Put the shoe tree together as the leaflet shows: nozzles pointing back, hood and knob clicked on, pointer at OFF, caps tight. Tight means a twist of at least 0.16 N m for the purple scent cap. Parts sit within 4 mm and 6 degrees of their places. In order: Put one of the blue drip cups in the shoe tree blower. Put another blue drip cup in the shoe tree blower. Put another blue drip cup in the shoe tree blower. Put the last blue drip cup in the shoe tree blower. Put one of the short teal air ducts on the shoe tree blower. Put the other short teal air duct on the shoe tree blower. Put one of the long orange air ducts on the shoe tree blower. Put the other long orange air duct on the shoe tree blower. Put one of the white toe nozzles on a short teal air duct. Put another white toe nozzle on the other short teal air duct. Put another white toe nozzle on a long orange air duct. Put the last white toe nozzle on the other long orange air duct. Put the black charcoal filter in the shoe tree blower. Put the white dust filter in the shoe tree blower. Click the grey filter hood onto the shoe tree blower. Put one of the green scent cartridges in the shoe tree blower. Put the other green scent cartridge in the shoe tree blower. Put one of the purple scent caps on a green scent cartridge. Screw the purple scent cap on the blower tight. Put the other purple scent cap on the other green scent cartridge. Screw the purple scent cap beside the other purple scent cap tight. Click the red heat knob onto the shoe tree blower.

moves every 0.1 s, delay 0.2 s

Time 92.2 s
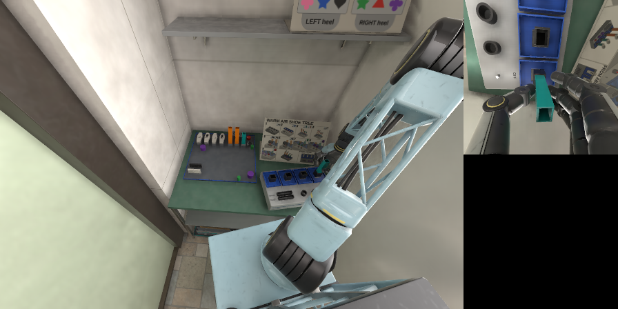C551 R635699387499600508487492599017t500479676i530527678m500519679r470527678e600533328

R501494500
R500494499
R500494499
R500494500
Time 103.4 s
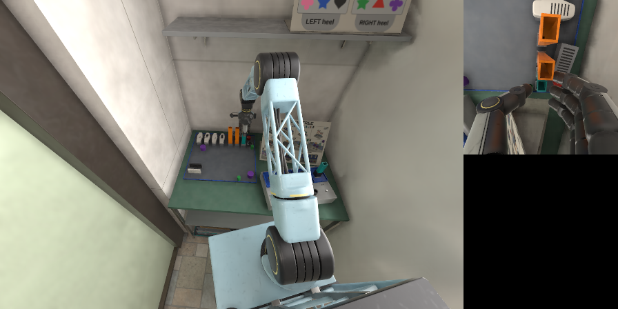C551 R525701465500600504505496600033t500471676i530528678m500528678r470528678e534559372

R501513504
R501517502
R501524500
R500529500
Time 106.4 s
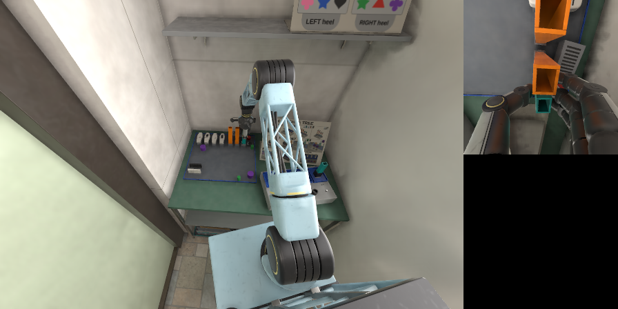C551 R527707465501600505505495600017t500479676i530528678m500519679r470528678e535560372

R534495442499497500500
R535496441499497500500
R536495441499497500500
R537493444499497500500
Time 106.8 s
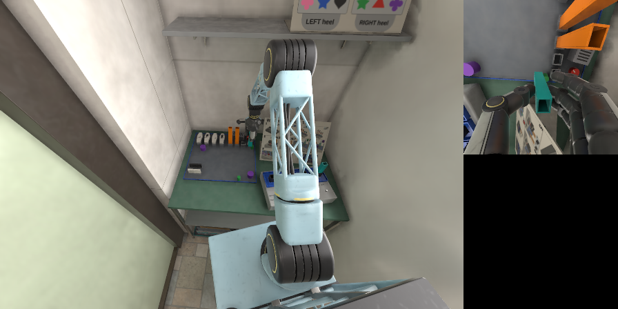C551 R537701448500600505502495600017t500479676i530528678m500519679r470528678e541548364

R540491447499497500500
R542488450499497500500
R547487451499497500500
R551486453499497500500
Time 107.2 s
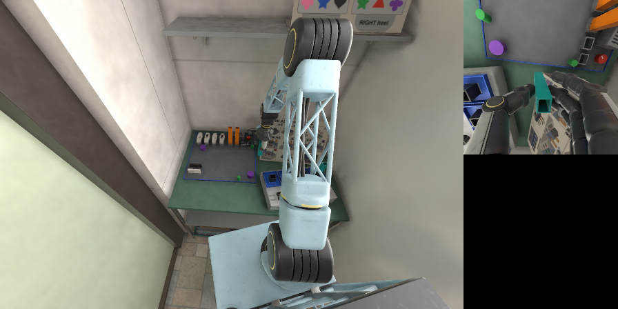C551 R554697422500600505497495600017t500479676i530528678m500519679r470528678e553533349

R555486457499497500500
R556484461499497500500
R557482466498497500500
R557479470499497500500e530487468
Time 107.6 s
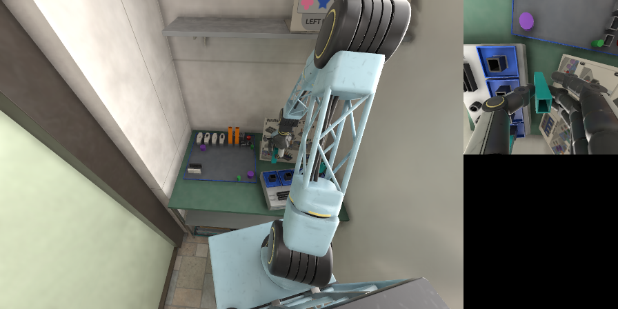C551 R575692404500600505493495600017t500479676i530528678m500519679r470528678e565525336

R558479473499497500500e528489468
R558481473
R550492476499499500500
R540505481
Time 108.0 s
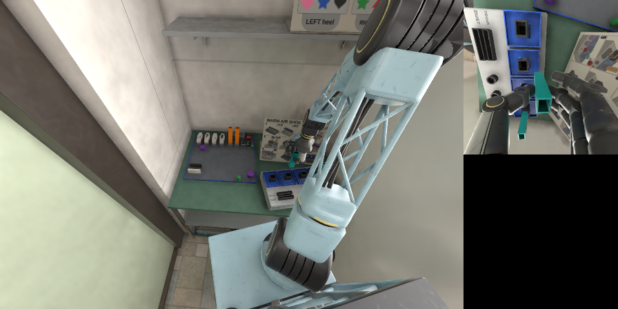C551 R595685393499600505489495599017t500479676i530528678m500519679r470528678e574521326

R523516490
R509519497500499499500
R500513500
R499505500
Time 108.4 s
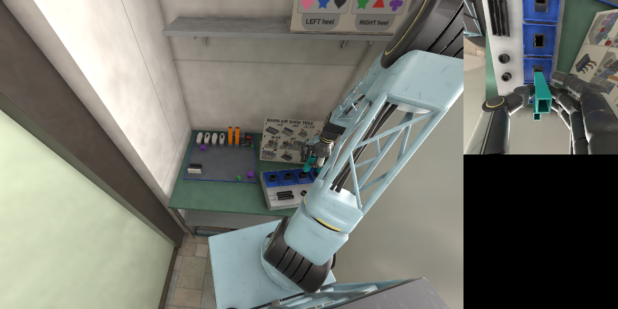C551 R611685385499600504488496599017t500479676i530528678m500519679r470528678e582522322

hold
hold
hold
R500502500501500501500
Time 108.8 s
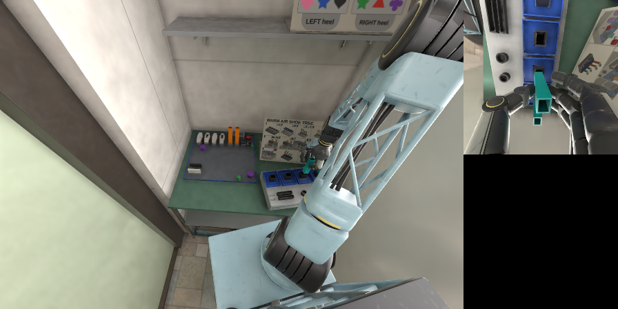C551 R611688385500600504487496599017t500479676i530528678m500519679r470528678e584523324

R500503499502499503500
R501503498502498503500
R501502498502498503500
hold
hold
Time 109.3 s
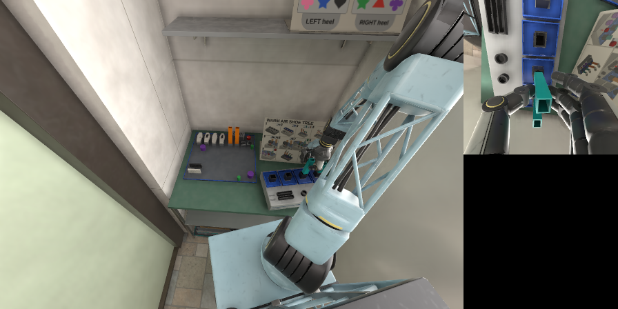C551 R611689385497600506485493599017t500479676i530528678m500519679r470528678e587524322

hold
hold
hold
hold
R499500500
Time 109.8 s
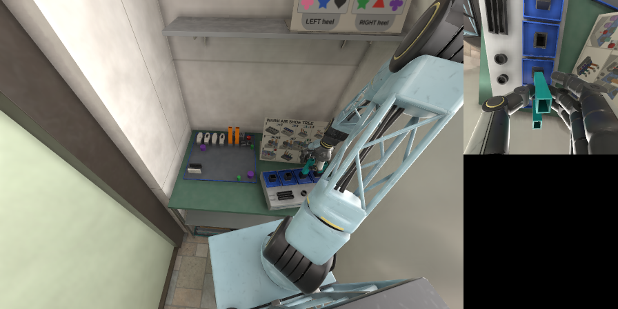C551 R611690385495600507485492599017t500479676i530528678m500519679r470528678e588524322

R499501501
R499503501
R500505500
R500506500
R500506499
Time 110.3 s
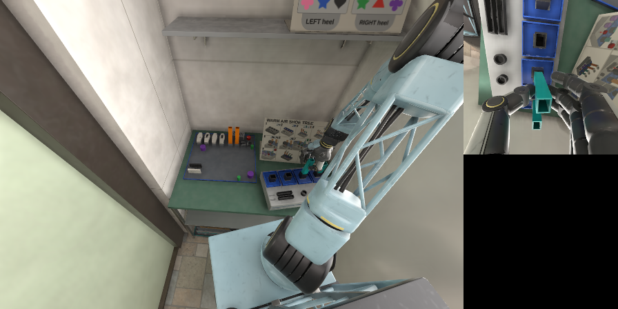C551 R611690385495600507485492599017t500479676i530528678m500519679r470528678e589525323

R500506500
R500505499
R500505500
R500505500
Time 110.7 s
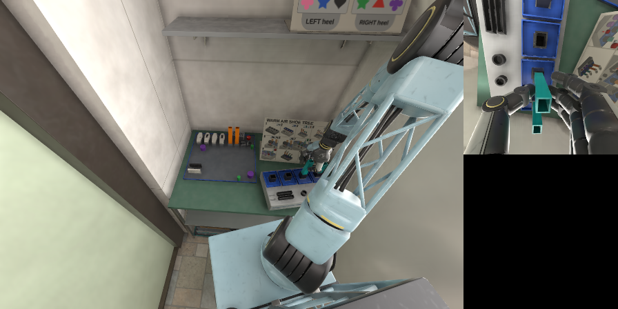C551 R611693385495600507485492599017t500479676i530528678m500519679r470528678e590526324

R500506500
R500506499
R499506499
R499505500
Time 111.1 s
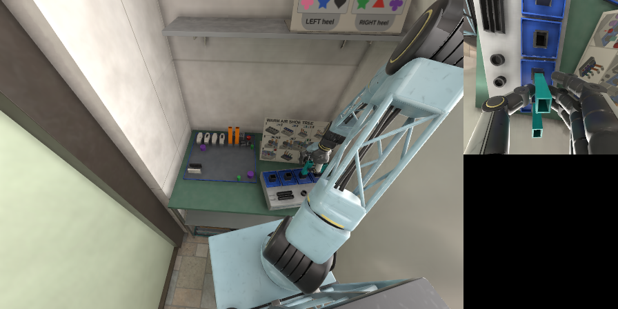C551 R611695385495600507485492599017t500479676i530528678m500519679r470528678e591527325

R500506500
R500506500
R500506499
R500505500
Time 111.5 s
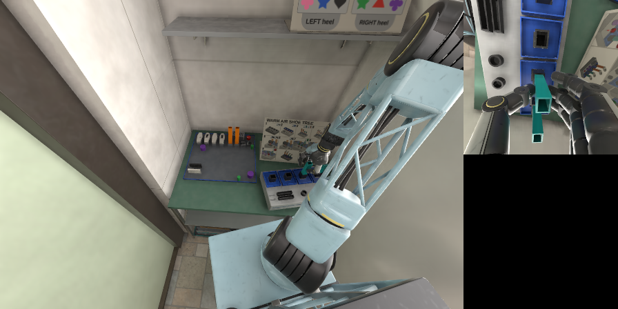C551 R611698385495600507485492599017t500479676i530528678m500519679r470528678e592528327

R500505500
R500505500
R500504499
hold
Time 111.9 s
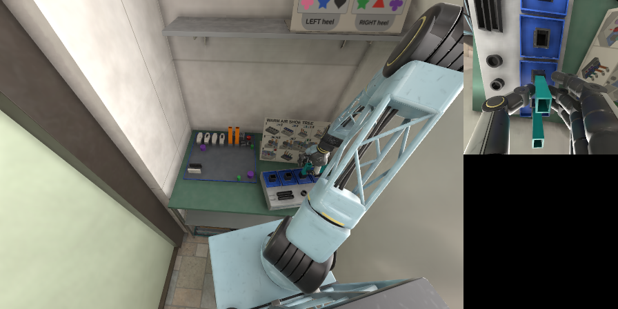C551 R611700385495600507485492599017t500479676i530528678m500519679r470528678e593530328

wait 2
Rt500501500m500499500
Rt500501500m500499500
Rt500499500i500501500m500500499r500501500
Rm500500499
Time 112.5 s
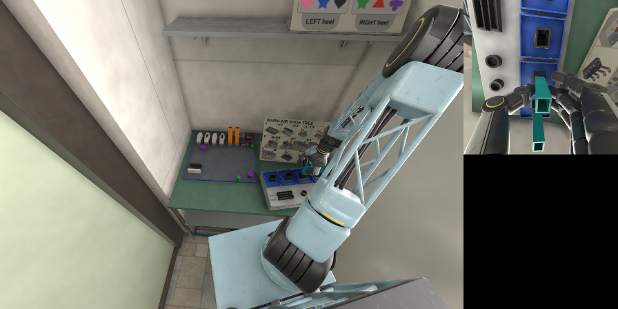C551 R611701385495600507485492599019t500478676i530528678m500520679r470528678e593530329

R499500501t500499500i500502500r500502500
Rt500499500i500502500m500501500r500502500
Rt500495500i500505500m500504500r500505500
Rt500492500i500503500m500507500r500503500
Ri500501500r500501500
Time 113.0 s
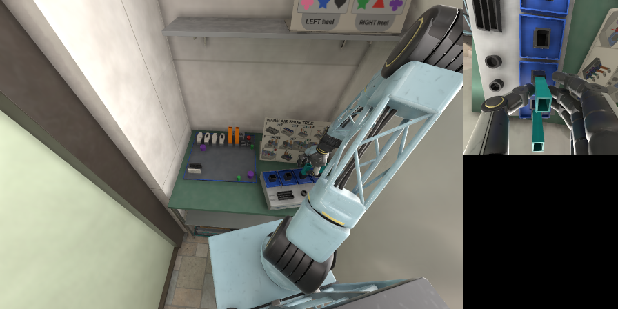C551 R611701385495600507485492599023t500476676i530531678m500522679r470531679e593530329

Rt500497499m500504499r500498499
R500497500i500498499m500501499
R499488499i500497500r500497500
R498475500i500497500r500497500
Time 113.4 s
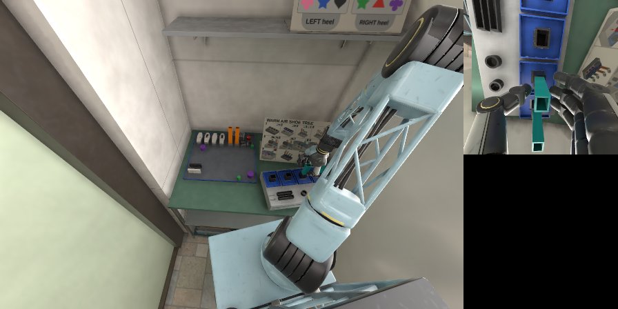C551 R611700385495600507485492599034t500470676i530532678m500528678r470531678e593530328

R498460501i500497500r500497500
R495453506
R483460516
R468474528499501500500i500499500
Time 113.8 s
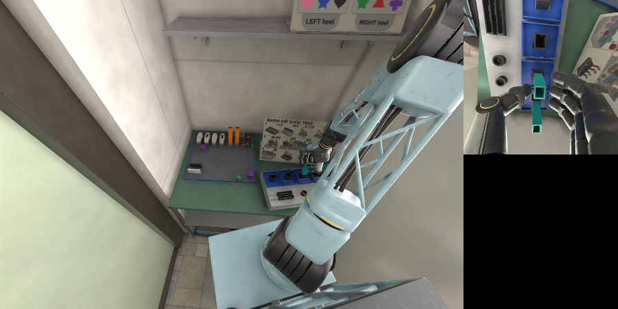C551 R610686386496600508485492599034t500470675i530529678m500527678r470528678e586522320

R455490539499502500500
R450499543499503500500
R448501542499504500500
R447500541500504499500
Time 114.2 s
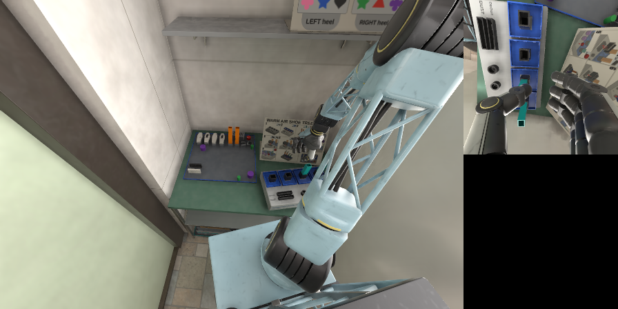C551 R595680399496600507488493599034t500470675i530528678m500527678r470528678e576521325

R446498541500503499500
R446498541500503500500
R449498542500503500500
R450499543500503500500
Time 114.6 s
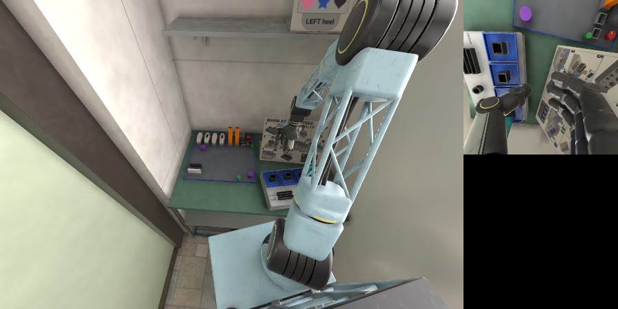C551 R573680416497600506493494600034t500470675i530528678m500527678r470528678e565524335

R449501543500503499500
R447502544500503499500
R447502543501503500500
R447501542501504500500
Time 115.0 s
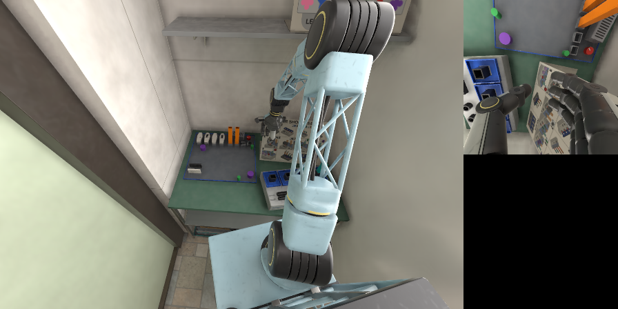C551 R552680433499600505497495600034t500470675i530528678m500527678r470528678e553531346

R447500542500504500500
R446500543500503499500
R448502543500503499500
R452504541501503500500e476529525
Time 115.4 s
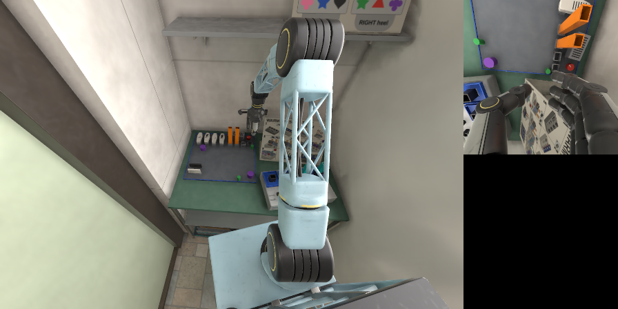C551 R531680451499600504502496600034t500470675i530528678m500527678r470528678e541540357

R457510537501502500500e480530525
R466516529501501500500e483528522
R480521517e488522516
R493520506
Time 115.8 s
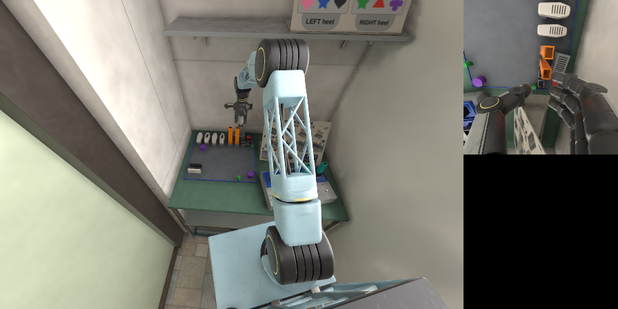C551 R513684466500600504505496600034t500470675i530528678m500527678r470528678e532552367

R501512500
hold
hold
hold
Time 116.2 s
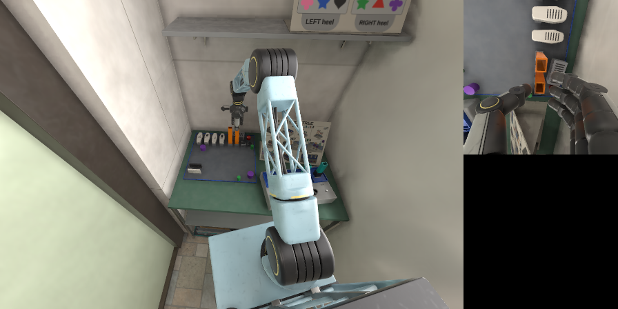C551 R511689467500600504505496600034t500470675i530528678m500527678r470528678e530556370

hold
hold
R501500500
hold
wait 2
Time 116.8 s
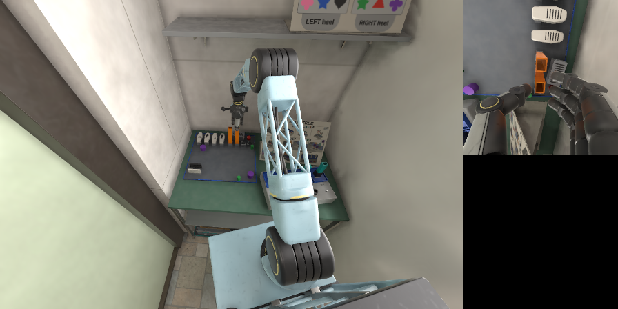C551 R512689467500600505505495600034t500470675i530528678m500527678r470528678e531556370

R502503499
R504508499
R505514499
R502519499
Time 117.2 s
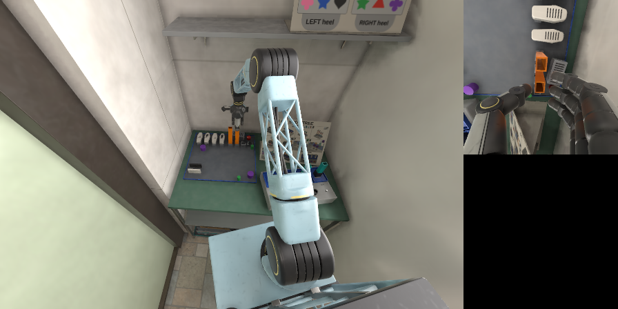C551 R513691467500600505505495600034t500470675i530528678m500527678r470528678e531556370

R501526499
R500533500
R501540501
R500541501500501500500
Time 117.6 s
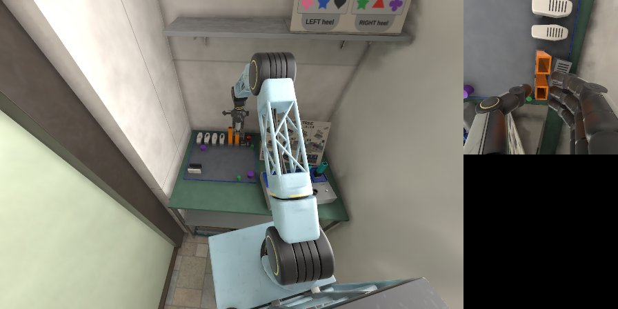C551 R513701467500600504505496600034t500470675i530528678m500527678r470528678e531561373

R500534500
R500523499
R500510500
hold
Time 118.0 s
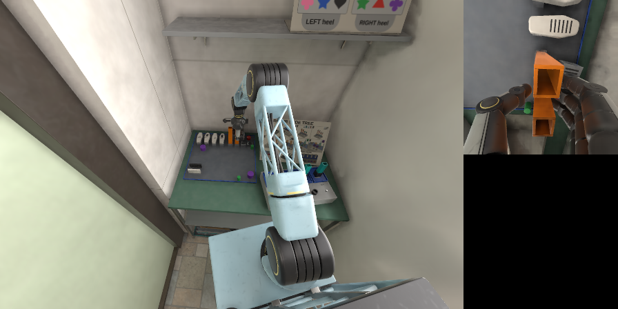C551 R513714467500600504506496600034t500470675i530528678m500527678r470528678e530570378

hold
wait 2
Rt500509500m500493501
hold
Rm500492500
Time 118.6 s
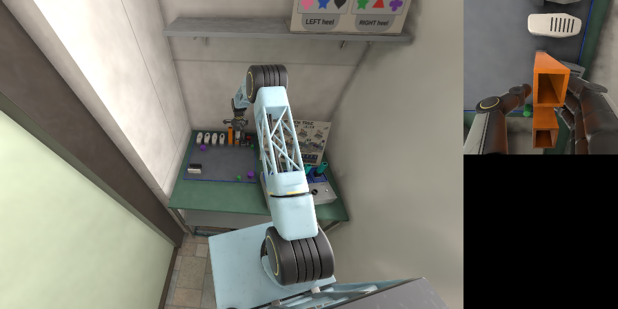C551 R513715467500600504506496600033t500471675i530528678m500527678r470528678e530570378

Rm500494499
Rm500494499
Rt500503500m500491498
Rt500505500m500490498
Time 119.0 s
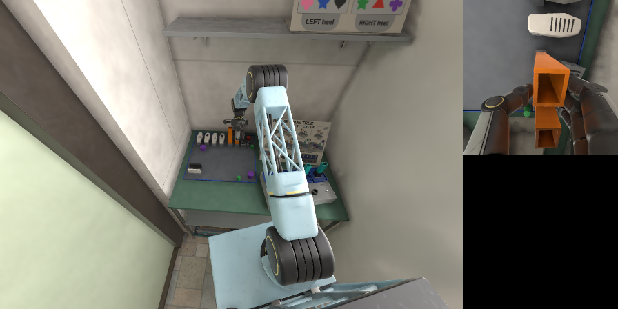C551 R513715467500600504506496600019t500478676i530528678m500521679r470528678e530570378

Rt500507500m500489497
Rt500508499m500488496
Rt500509498
Rt500510496
hold
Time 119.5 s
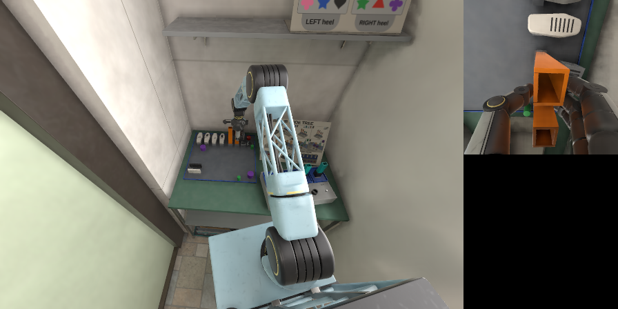C551 R513715467500600504506496600017t500479677i530528678m500519679r470528678e530570378

hold
hold
R500489500
R501476498
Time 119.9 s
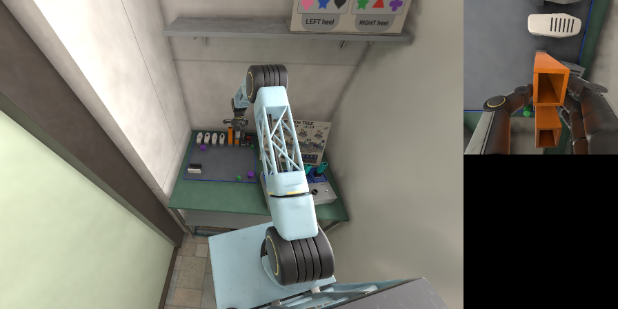C551 R513715467500600504506496600017t500480676i530528678m500520679r470528678e530570378

R507462491500499500500
R516459480
R528466466500498500500
R537479452499497500500
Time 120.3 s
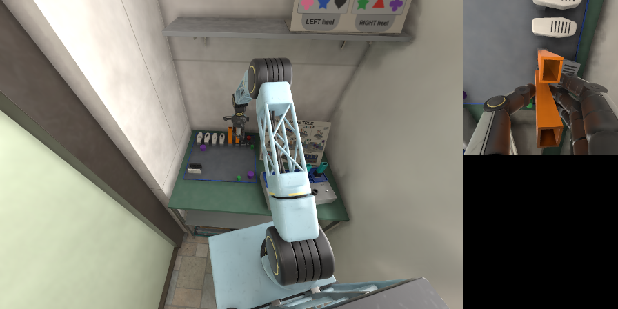C551 R516703463500600505505495600017t500480676i530528678m500520679r470528678e532560372

R544488446499497500500
R546490447499497500500
R549488446499497500500
R550486445499496500500
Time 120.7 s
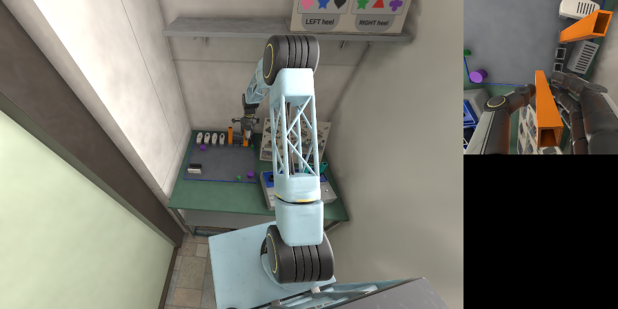C551 R532696444500600505501495600017t500480676i530528678m500520679r470528678e542543360

R549484447499496500500
R546484450499496500500
R545484451499497500500
R545485449499497500500
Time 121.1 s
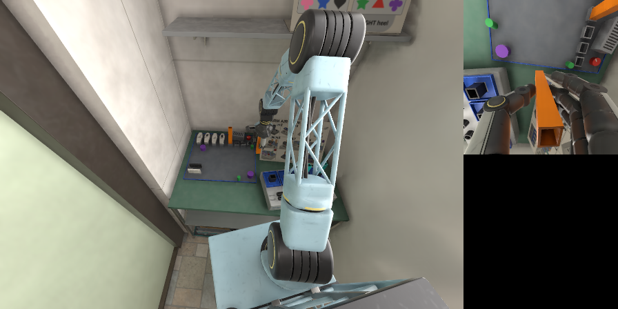C551 R551690422499600505496495600017t500480676i530528678m500520679r470528678e553531346

R546485447499497500500
R545486447499496500500
R545487448499496500500
R545488450499497500500
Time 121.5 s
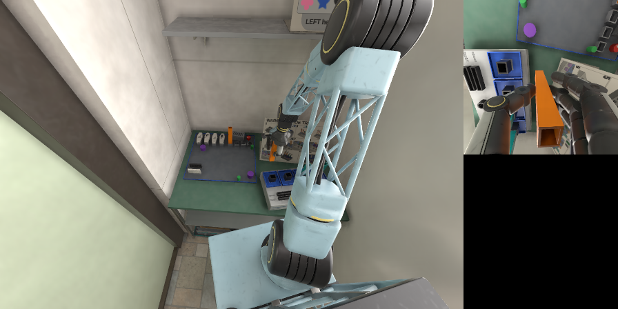C551 R570684401499600505491495599017t500480676i530528678m500520679r470528678e562521330

R541496456499498500500
R535505464
R522516480
R510520494
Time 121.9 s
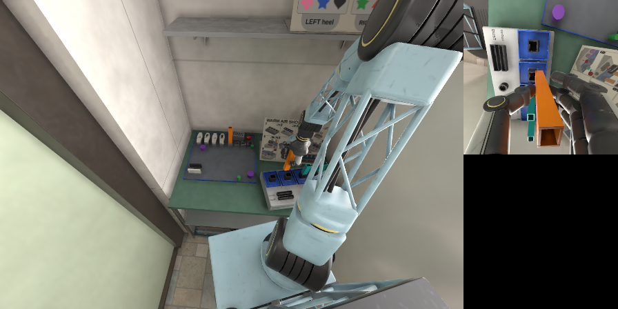C551 R584682385499600505488494599017t500480676i530528678m500520680r470528678e568517320

R501515501
hold
hold
hold
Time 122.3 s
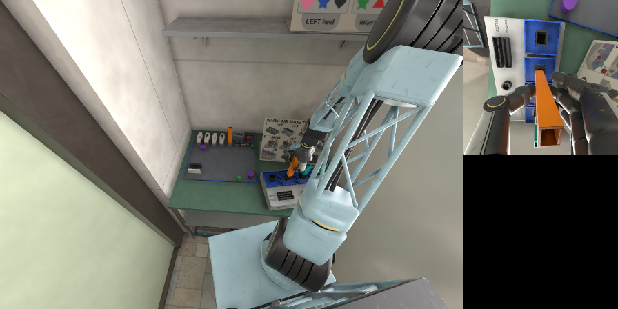C551 R588688381499600504488495599017t500480676i530528678m500520680r470528678e573519322

hold
hold
hold
hold
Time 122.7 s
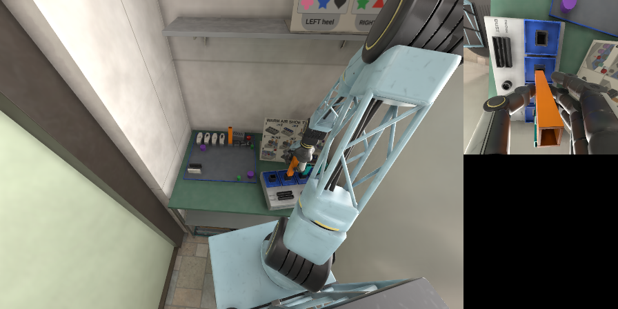C551 R588688381499600505488495599017t500480676i530528678m500520680r470528678e572519322

hold
R499500500
hold
hold
hold
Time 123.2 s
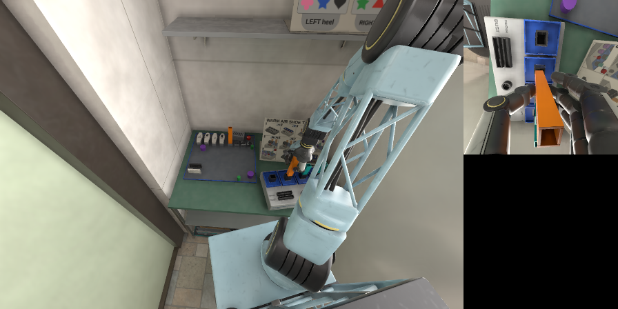C551 R588688381499600505488495599017t500480676i530528678m500520680r470528678e572519322

hold
R500501500501500501500
R500502500503501502500
R501504500
R501506499
R499507500
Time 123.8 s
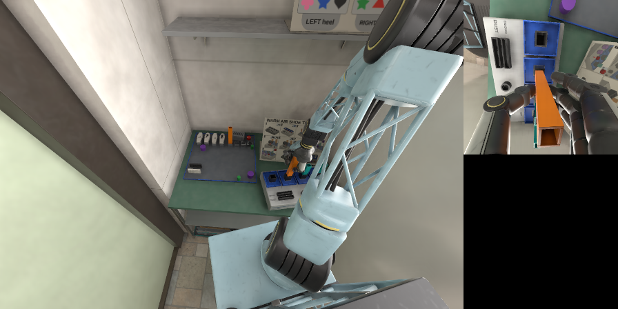C551 R588689382497600507489493599017t500480676i530528678m500520680r470528678e574519322

R499507500
R500506500
R500506499
R500506500
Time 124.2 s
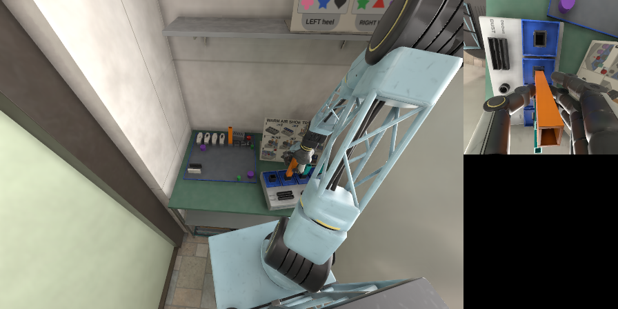C551 R588691381497600507489493599017t500480676i530528678m500520680r470528678e576521324

R500506499
R500506500
R500506500
R500506500
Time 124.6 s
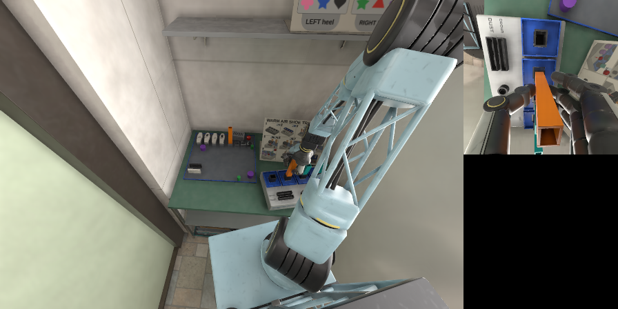C551 R588694381497600507489493599017t500480676i530528678m500520680r470528678e576522326

R500506499
R500506499
R500507499
R500507500
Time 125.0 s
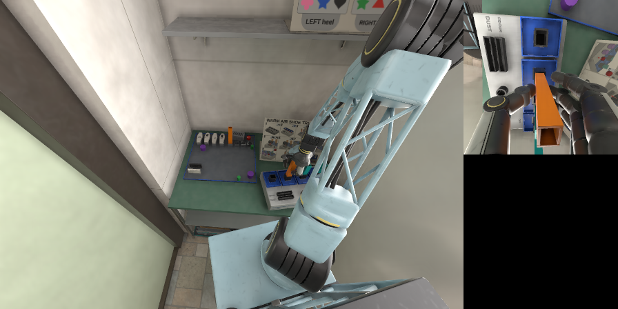C551 R588697381497600507489493599017t500480676i530528678m500520679r470528678e577523328

R500506500
R500506500
R500506499
hold
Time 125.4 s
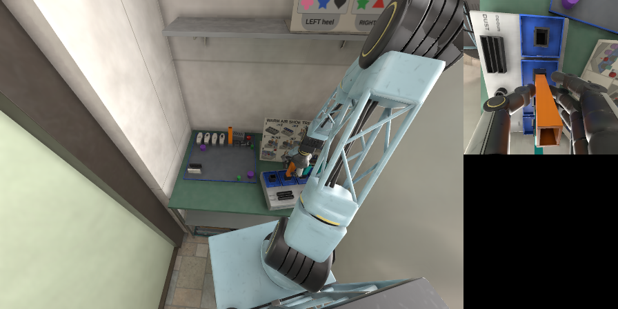C551 R588699381497600507489493599017t500480676i530528678m500520680r470528678e578525330

R500500500
R500501500t500498500m500495498
Rt500497500m500492497
Rm500490496
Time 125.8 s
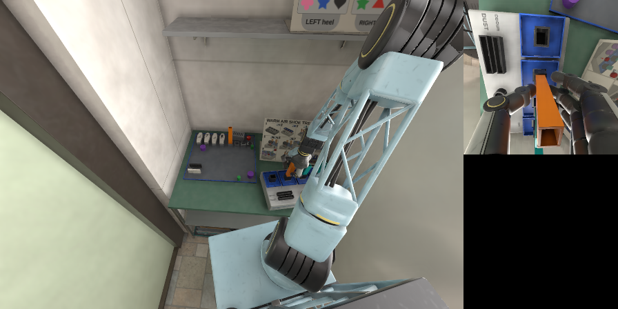C551 R588700381497600507489492599017t500480676i530528678m500520679r470528678e579525330

Rm500487495
Rt500501499
R500501498m500493498
R500500499t500501500m500499500
Rt500500501i500501500m500501500r500501500
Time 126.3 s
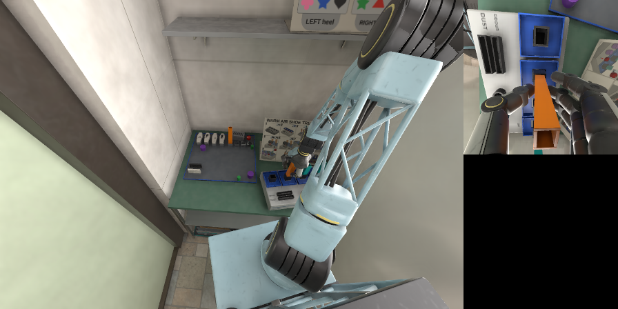C551 R588700382497600507489492599019t500477676i530528678m500519678r470528678e579525331

Rt500499500m500501500
Rt500499500i500502500m500501500r500502500
Rt500498500i500502500m500501500r500502500
Rt500496500i500504500m500504500r500504500
Ri500502500r500502500
Rt500497500
Rt500496500i500499500m500504500r500499500
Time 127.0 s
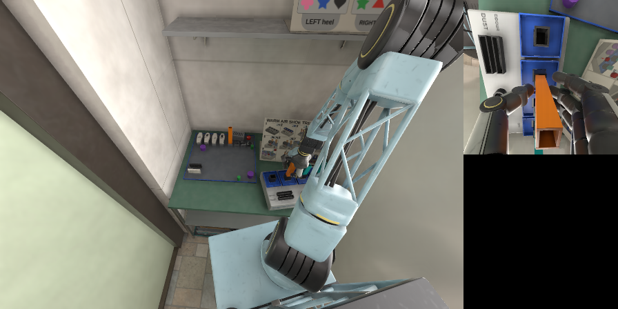C551 R588700381497600507489493599027t500473676i530531678m500524679r470531678e579525331

R500496500t500497500i500498500r500498500
R501487500i500497500r500497500
R501475501i500497500r500497500
R500460501
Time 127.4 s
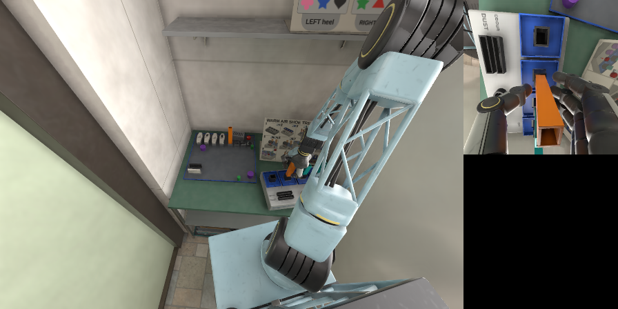C551 R588698381497600507489493599034t500470676i530530678m500527679r470530678e578524329

R499449501
R499440501
R495439505
R485444514499501500500
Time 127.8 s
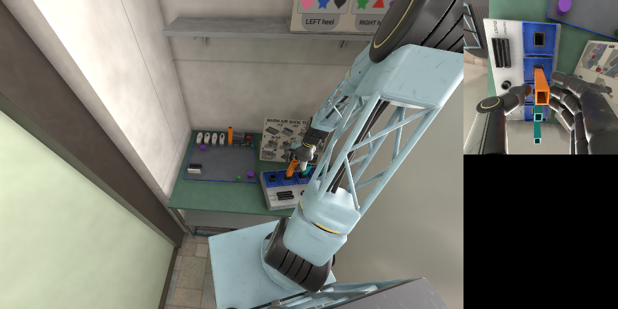C551 R588682382497600508489492599034t500470676i530528678m500527679r470528678e573517319

R473457525
R462480537499502500500
R457500544499502500500
R454510547499503500500
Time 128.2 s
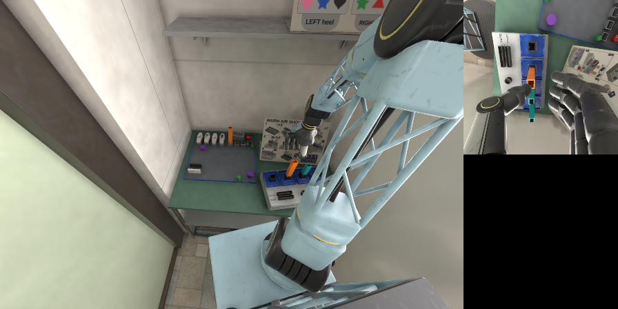C551 R579661391498600507490493599034t500470676i530528678m500527679r470528678e562510307

R452510546
R452510543500503500500
R453511542500503500500
R452512543500503500500
